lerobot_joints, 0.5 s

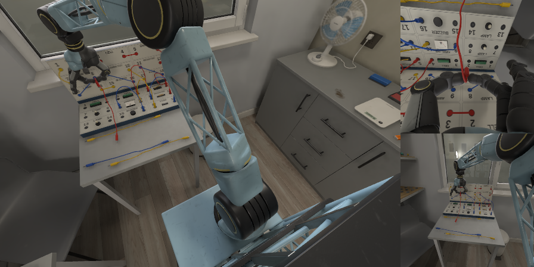R joints -5 36 29 73 -22 64 -53, 825 305 214, 20 4 -98, 2 100 5, 4, tips 0 -16 158, 30 95 176, 0 11 160, -30 95 176. Torso joints 330. Base. Camera 6 171 692, 53 -27 -80, -46 -89 0
{"j1.pos": -5.2, "j2.pos": 36.5, "j3.pos": 28.6, "j4.pos": 73.2, "j5.pos": -21.9, "j6.pos": 63.6, "j7.pos": -53.1, "grip.pos": 3, "thumb_x.pos": 0.0, "thumb_y.pos": -15.9, "thumb_z.pos": 158.2, "index_x.pos": 30.3, "index_y.pos": 94.8, "index_z.pos": 175.9, "middle_x.pos": 0.0, "middle_y.pos": 11.4, "middle_z.pos": 160.4, "ring_x.pos": -30.3, "ring_y.pos": 95.1, "ring_z.pos": 176.3, "t1.pos": 329.6, "forward.pos": 0.0, "left.pos": 0.0, "turn_left.pos": 0.0}

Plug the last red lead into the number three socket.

{"j1.pos": -2.2, "j2.pos": 44.0, "j3.pos": 27.9, "j4.pos": 69.1, "j5.pos": -23.3, "j6.pos": 59.6, "j7.pos": -60.8, "grip.pos": 0, "thumb_x.pos": 0.0, "thumb_y.pos": -8.1, "thumb_z.pos": 154.0, "index_x.pos": 30.3, "index_y.pos": 94.8, "index_z.pos": 175.9, "middle_x.pos": 0.0, "middle_y.pos": 0.0, "middle_z.pos": 153.5, "ring_x.pos": -30.3, "ring_y.pos": 94.7, "ring_z.pos": 176.5, "t1.pos": 329.6, "forward.pos": 0.2, "left.pos": 0.0, "turn_left.pos": 0.0}
